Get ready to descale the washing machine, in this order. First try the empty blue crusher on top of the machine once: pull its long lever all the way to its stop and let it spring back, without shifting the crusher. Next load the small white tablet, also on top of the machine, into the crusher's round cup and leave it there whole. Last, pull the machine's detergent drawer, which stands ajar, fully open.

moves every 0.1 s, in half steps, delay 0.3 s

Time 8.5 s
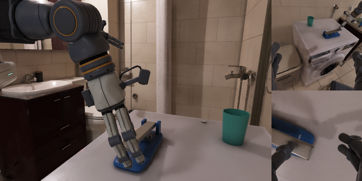C512 R495541330537593501504500400079t500451646i512548647m488548647e448483337 L463490484552540425422487439126t500575645i512426647m488426647e412468514

R520422551
R520436551
R519450547
R516462540
R512474529
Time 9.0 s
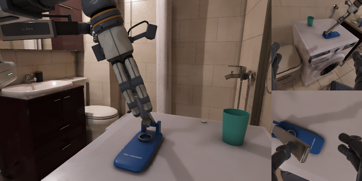C512 R499521340537593501504500400080t500451646i512548647m488548647e452468345 L463490484552540425422487439126t500575645i512426647m488426647e412468514

R508482522
R507486518
R505486515
R502474509
R500462502
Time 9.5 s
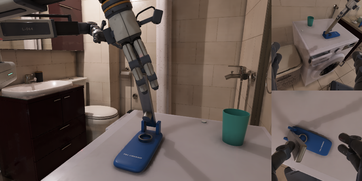C512 R502515348537593501504500400080t500451646i512548647m488548647e455463350 L463490484552540425422487439126t500575645i512426647m488426647e412468514

R498468500
R498484500
hold
hold
hold
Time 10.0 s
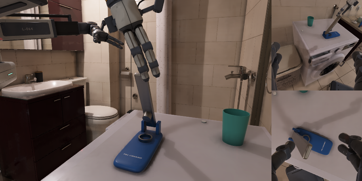C512 R502509349537593502504500400080t500451646i512548647m488548647e456458351 L463490484552540425422487439126t500575645i512426647m488426647e412468514

R505502505498498498500t500507495i500492493m500492493
R514508513499496496500t500512490i500488489m500488489
R527518528497492493500t500511489i500487485m500487485
R539526539496488491500t500513488i500488490m500488490
R553536552494484489500t500509492i500489494m500489494
R561540560494482489500i500491498m500491498
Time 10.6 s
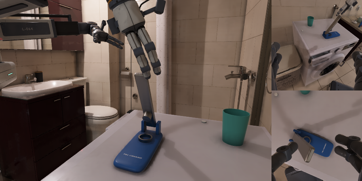C512 R505510351539592502506499400060t500460640i512537639m488537639e456459352 L463490484552540425422487439126t500575645i512426647m488426647e412468514

R564544566494482489500i500495499m500495499
R563546568493482486500t500502500i500497500m500497500
R561548568493482486500i500499500m500499500
R559548568492482488500t500503499i500496499m500496499
R560548566494482491500t500504500i500499500m500499500
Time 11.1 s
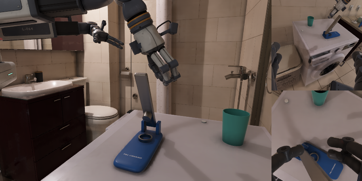C512 R521522367548588503521492403036t500471629i512524631m488524631e467470364 L463490484552540425422487439126t500575645i512426647m488426647e412468514

R561548568493482492500t500504499i500497499m500497499
R562550566493484492500t500502500i500501500m500501500
R562550566493484494500t500501500
R563550562493484494500
R563550560495484497500
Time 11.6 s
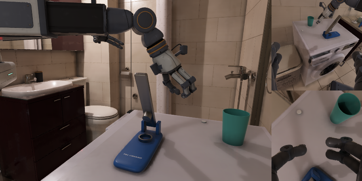C512 R537534384553584505535484408029t500476629i512522630m488522630e479482378 L463490484552540425422487439126t500575645i512426647m488426647e412467514

R563550552495484497500
R560546547496484497500
R555544538496486499500
R551538529498488500500
R543530521500490500500
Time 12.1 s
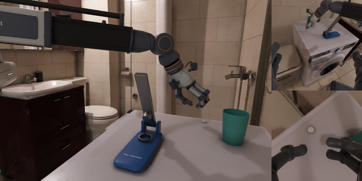C512 R553547398554584508547478414030t500476629i512523630m488523630e495494389 L463490484552540425422487439126t500575645i512426647m488426647e412468514

R534522515500492500500
R523512509
R513506505500496500500
R506502501
hold
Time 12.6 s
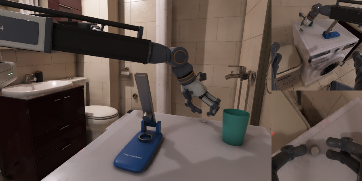C512 R563555404553584511553477419030t500476629i512523630m488523630e506501392 L463490484552540425422487439126t500575645i512426647m488426647e412468514

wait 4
R498496500
R498494500
hold
hold
hold
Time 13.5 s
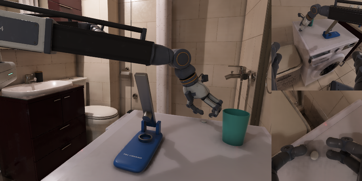C512 R564556404553584512554477419030t500476629i512523630m488523630e507501392 L463490484552540425422487439126t500575645i512426647m488426647e412468514

R496500497
R495502497
R491506496
R491506496
R489506494
R491506494
R493508496
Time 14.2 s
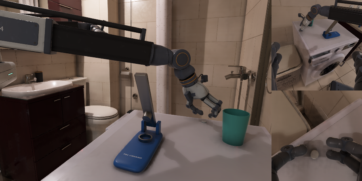C512 R563557404553584512554477419030t500476629i512523630m488523630e506502392 L463490484552540425422487439126t500575645i512426647m488426647e412468514

R496508497
R498508498
R498506498
R498508500
R498508500
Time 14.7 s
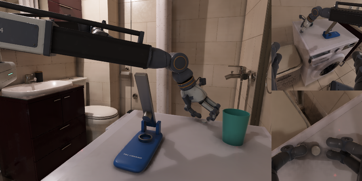C512 R562559403553584512554477419030t500476629i512523630m488523630e505504391 L463490484552540425422487439126t500575645i512426647m488426647e412468514

R498508500
R498508500
R498496500
hold
Rt500499501
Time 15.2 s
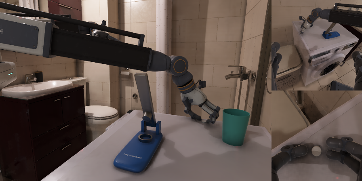C512 R562561403553584512554477419029t500476629i512523630m488523630e505506391 L463490484552540425422487439126t500575645i512426647m488426647e412468514

hold
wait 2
R496498499t500505500i500495500m500495500
R496500499
R496502499
R498504500t500503500i500495500m500495500
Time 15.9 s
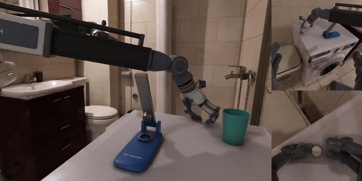C512 R562561403553584512554477419029t500476629i512523630m488523630e505506391 L463490484552540425422487439126t500575645i512426647m488426647e412468514

R498504498i500495500m500495500
Rt500502500
Rt500503500i500495500m500495500
Rt500503500i500495500m500495500
Rt500504500
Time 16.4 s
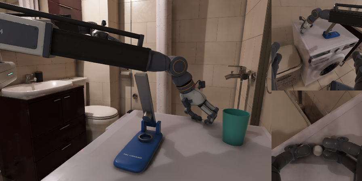C512 R561562403553584512554478419016t500482629i512515630m488515630e505506391 L463490484552539425422487439126t500575645i512426647m488426647e412468514

Rt500499500i500495500m500500501
Rt500499500i500495500
Ri500495500
R498498500t500501500i500501500
R498490500t500503499i500500499m500498499
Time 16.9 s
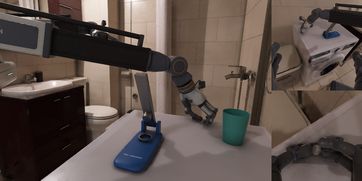C512 R561562403553584512554477419010t500484629i512509630m488513630e505506391 L463490484552539425422487439126t500575645i512426647m488426647e412468514

R498480500t500505499i500499499m500496499
R500470500
R498466500t500503499i500499500m500497499
R498466500t500502499
R498474498i500501500
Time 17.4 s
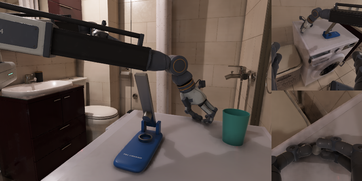C512 R561560403553584512554477419008t500485629i512506630m488513631e505504391 L463490484552540425422487439126t500575645i512426647m488426647e412468514

R500480498
hold
hold
hold
R495490497498498498500
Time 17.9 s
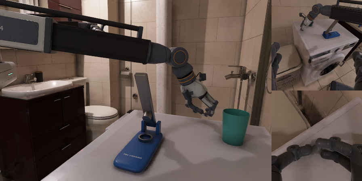C512 R562554403553584512554477419008t500485630i512506630m488513631e505499391 L463490484552540425422487439126t500575645i512426647m488426647e412468514

R491484492497492495500
R489472483495484495500
R486464477493478492500
R482454470492472490500
R477450465488468487500
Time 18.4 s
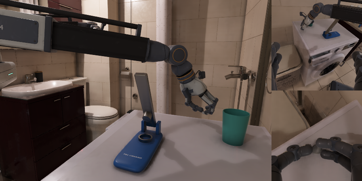C512 R561551402554583513558474423008t500485630i512507630m488513631e503498389 L463490484552540425422487439126t500575645i512426647m488426647e412468514

R476446460488466487500
R476446460488466487500
R476448460489466485500
R476448458489466485500
R473450453489466483500
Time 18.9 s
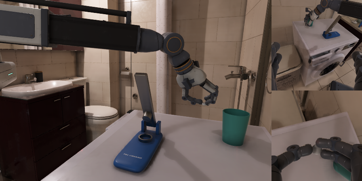C512 R556540393557579521573462443008t500485630i512507630m488513631e496490378 L463490484552539425422487439126t500575645i512426647m488426647e412468514

R471450451489466483500
R468452446490466481500
R467456444490466481500
R462460439490468481500
R455464433492468480500
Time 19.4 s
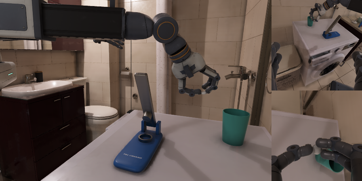C512 R549528382561573531579447470008t500485630i512507630m488513631e487483363 L463490484552539425422487439126t500575645i512426647m488426647e412468514

R446472425496472481500
R437482421500474482500
R428494424505480485500i500499500m500496497
R421506428511484488500
R415520439515492495500
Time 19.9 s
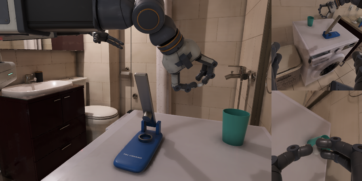C512 R538520365563565543574433493008t500485630i512507630m488513631e475481344 L463490484552539425422487439126t500575645i512426647m488426647e412468514

R412530451520500500500m500496498
R415538468523506507500
R422544482526510512500i500501500m500497499
R434548494525512516500
R444550503523514517500
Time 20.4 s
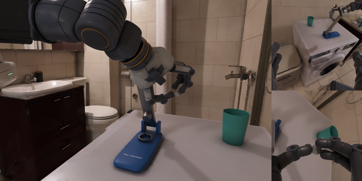C512 R519525352563556554571431489008t500484630i512506629m488513631e460487329 L463490484552540425422487439126t500575645i512426647m488426647e412468514

R453548511521514519500
R460546516520514521500t500502499i500499500
R467548520520516523500m500498500
R507486495495496495500t500505501i500497501m500496501
Ri500498501
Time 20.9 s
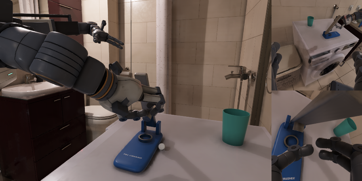C512 R504538353562553558578447466004t500487629i512507630m488510630e444500327 L463490484552540425422487439126t500575645i512426647m488426647e412468514

Rt500504501m500496501
Rt500504500m500496500
Rt500501499i500499499m500499499
R500496498
R504496491501504504500t500495500i500505500m500506500
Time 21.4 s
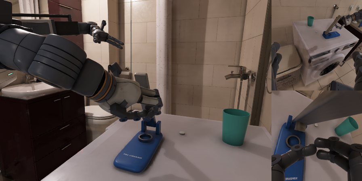C512 R505537352562553558577445469000t500491630i512504630m488506631e445499327 L463490484552540425422487439126t500575645i512426647m488426647e412468514

R510494480504506509500t500487502i500514501m500514501
R523492470507512518500t500485501i500517501m500517501
R538492465507516524500t500488500i500515500m500513500
R558496467504524531500
R570502476502530537500i500504500
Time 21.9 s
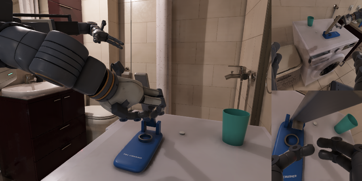C512 R507536349561556557579450464015t500482630i512514631m488516631e448497325 L463490484552540425422487439126t500575645i512426647m488426647e412468514

R579506494498534538500
R579510512494538538500
R575514532491540535500
R570514545490544531500
R560516557490546527500
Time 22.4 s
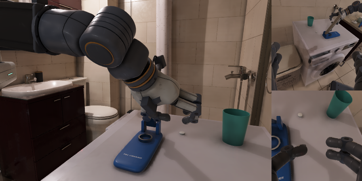C512 R522537344555571545579473446030t500476629i512523631m488523631e463492325 L463490484552540425422487439126t500575645i512426647m488426647e412468514

R550516566489548522500
R537518569488550518500
R526520571489552512500
R512526570491552506500
R502530568492550500500
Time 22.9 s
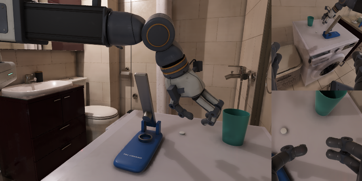C512 R538542356548586518559484421030t500476629i512523631m488523631e483488346 L463490484552540425422487439126t500575645i512426647m488426647e412468514

R489532561493546494500
R481534551496542491500
R477530540498534489500
R479524530498526489500
R484516519500518492500
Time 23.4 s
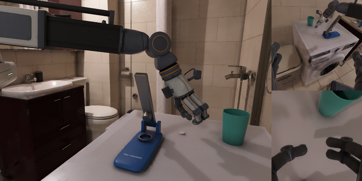C512 R539551373549587489518478404030t500476629i512523631m488523631e485495377 L463490484552540425422487439126t500575645i512426647m488426647e412468514

R487510512499512496500
R493504505500506498500
hold
hold
hold
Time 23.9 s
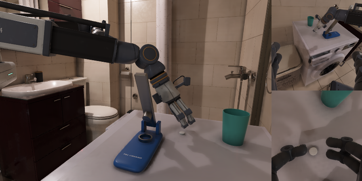C512 R536555378551584481502477403030t500476629i512523631m488523631e480500385 L463490484552540425422487439126t500575645i512426647m488426647e412468514

hold
R498502500
R498506500
R498508500500498502500
R498508500
R498510500500500500500
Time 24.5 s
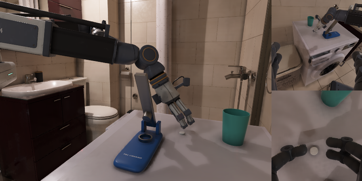C512 R536556378551584481502477403030t500476629i512523631m488523631e480500385 L463490484552540425422487439126t500575645i512426647m488426647e412468514

R498510500
R498508500
R498508500
R498508500
R498508500
